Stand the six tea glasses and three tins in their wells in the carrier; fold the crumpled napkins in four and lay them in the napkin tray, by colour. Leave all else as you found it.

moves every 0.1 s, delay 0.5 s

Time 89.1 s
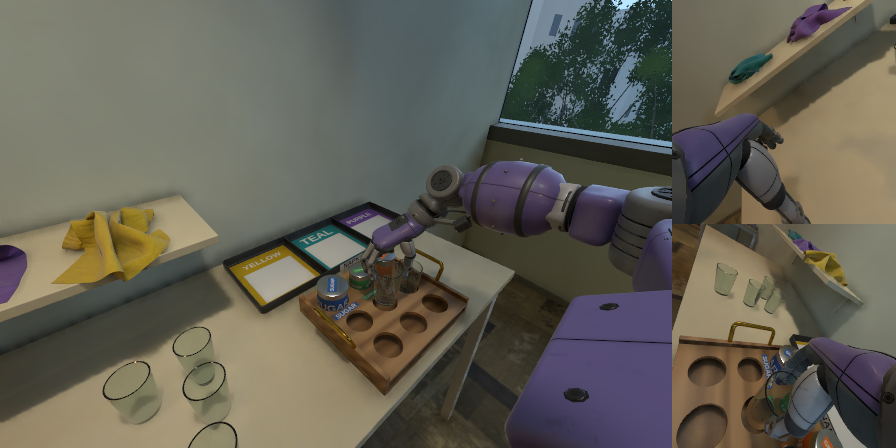C530 R527597371500600500400500496055t515511624i524581625m506581625r490542556e589538314 L364577208500600500566500425096t515512623i521394624m504394625r487393622e417575145 E459529

R500505500
R500505499
R500505499
R500505500
R500505500
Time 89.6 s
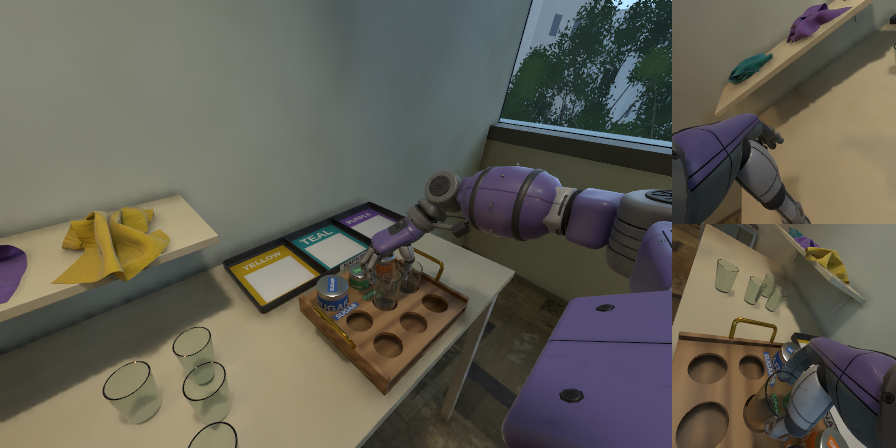C530 R527600371500600500400500496055t515511624i524581625m506581625r490542556e589538314 L364577208500600500566500425096t515512623i521394624m504394625r487393622e417575145 E459529

R500504500
R500504500
R500505500
R500505500
R500504500
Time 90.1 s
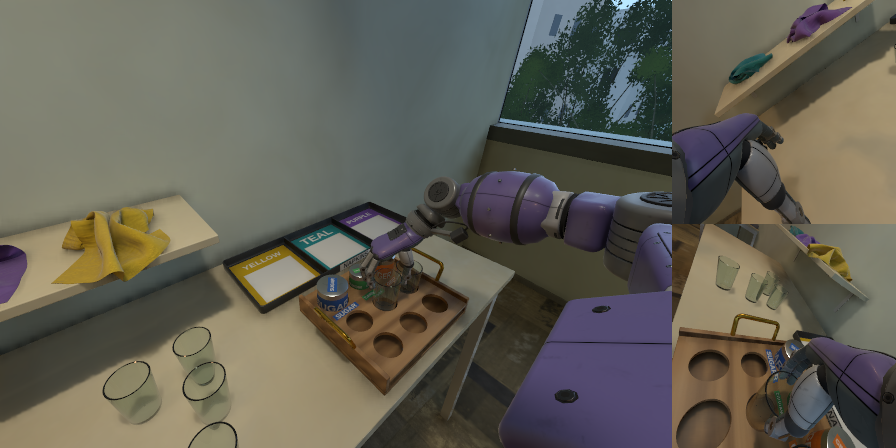C530 R527603371500600500400500496055t515511624i524581625m506581625r490542556e589539315 L364577208500600500566500425096t515512623i521394624m504394625r487393622e417575145 E459529

R500504500
R500505500
R500505500
R500499500
hold
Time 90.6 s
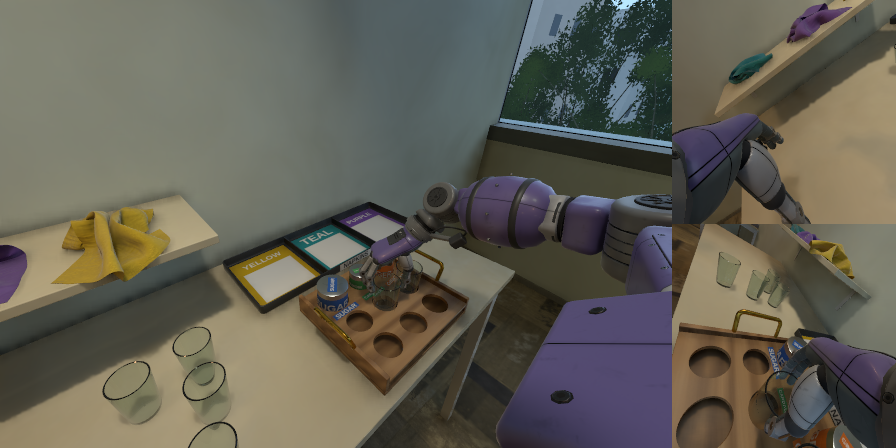C530 R527606371500600500400500496055t515511624i524581625m506581625r490542556e588540315 L364577208500600500566500425096t515512623i521394624m504394625r487393622e417575145 E459529

hold
hold
hold
hold
R500500500t501507500i500497500m500496499r500501500
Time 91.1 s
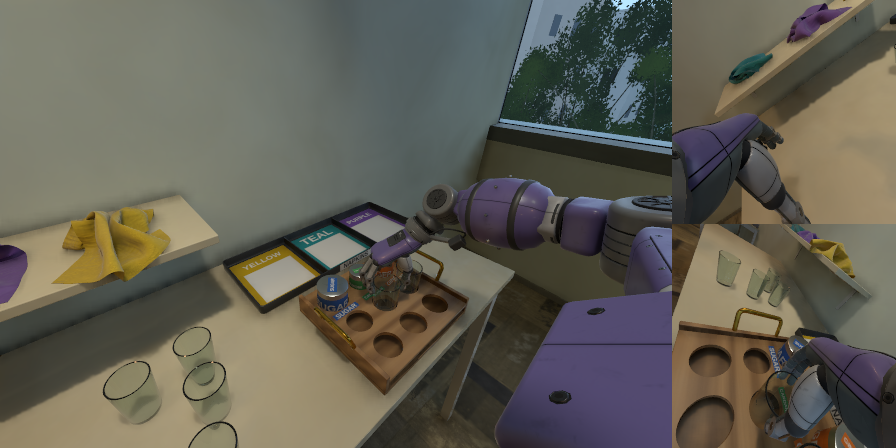C530 R527606371500600500400500496055t515510624i524580625m506581625r490542556e588540315 L364577208500600500566500425096t515512623i521394624m504394625r487393622e417575145 E459529

Rt500501500i500499500m500499500r500501500
Rt500499500i500501500m500501500r500499500
Rt500499500i500502500m500502500r500499500
Rt500498500i500503500m500502500
Rt500498500i500503500m500503500
